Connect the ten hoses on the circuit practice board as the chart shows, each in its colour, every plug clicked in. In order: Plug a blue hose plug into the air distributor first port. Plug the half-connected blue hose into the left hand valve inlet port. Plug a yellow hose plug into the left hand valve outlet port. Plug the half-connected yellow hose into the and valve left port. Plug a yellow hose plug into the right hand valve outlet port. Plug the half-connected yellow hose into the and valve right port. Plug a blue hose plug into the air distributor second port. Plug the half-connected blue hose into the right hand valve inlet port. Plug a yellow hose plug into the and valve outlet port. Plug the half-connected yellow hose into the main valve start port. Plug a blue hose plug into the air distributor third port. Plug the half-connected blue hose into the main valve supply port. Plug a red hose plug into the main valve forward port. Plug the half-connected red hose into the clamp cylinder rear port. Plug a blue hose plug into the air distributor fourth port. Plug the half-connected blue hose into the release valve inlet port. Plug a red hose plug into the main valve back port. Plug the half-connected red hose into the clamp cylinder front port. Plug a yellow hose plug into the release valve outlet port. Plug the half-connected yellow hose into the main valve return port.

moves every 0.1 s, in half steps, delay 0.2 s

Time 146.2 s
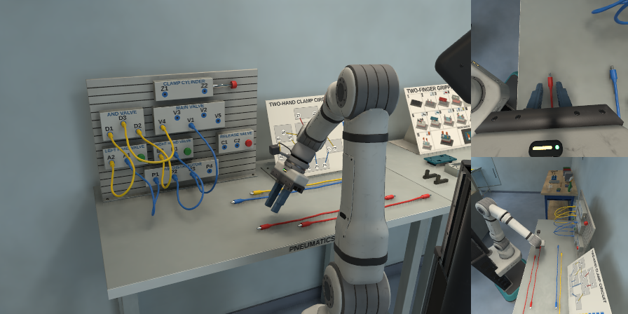C522 R528636491450584478460501592027e562536426

R488540495497500505500
R491532496
R495524495
R495516497
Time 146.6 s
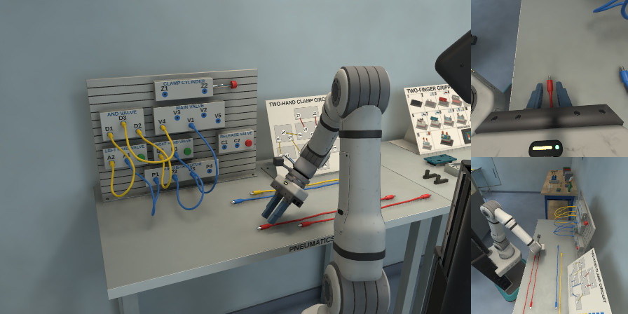C522 R525644490441577474460501592027e562538435

hold
R498502501
R500500500500500500473
hold
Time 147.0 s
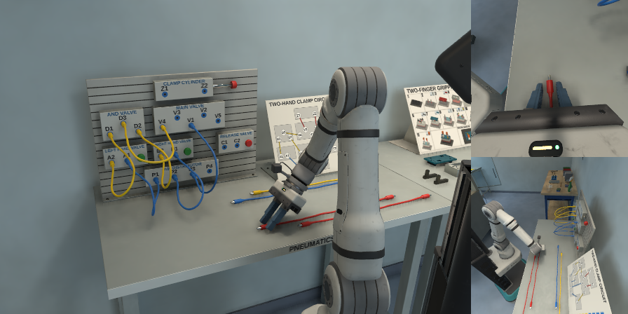C522 R524648490441577474460500592027e562539437

hold
hold
hold
hold
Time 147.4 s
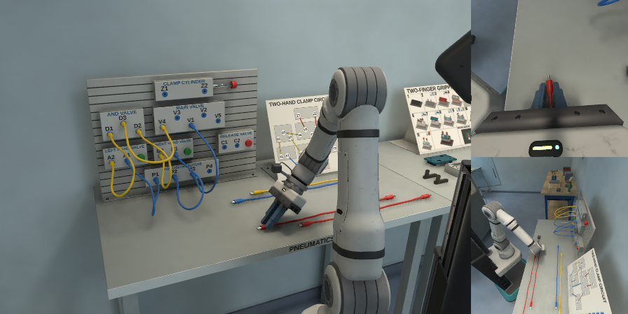C522 R524648490441577474460500592013e562539437

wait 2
R495480504500504500500
R488460508500508500500
R472440510501518498500
R455426517501530496500
